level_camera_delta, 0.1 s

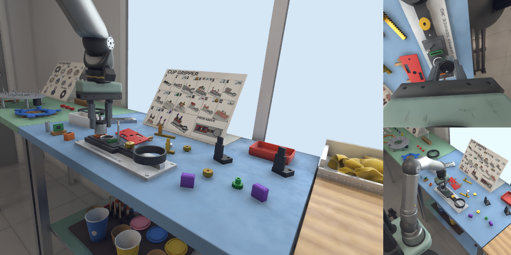R -254 160 587, 0 100 0, -71 0 -70, 33. Base. Camera 246, 2 25 97, 100 -8 0

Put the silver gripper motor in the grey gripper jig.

R505507522501500500467
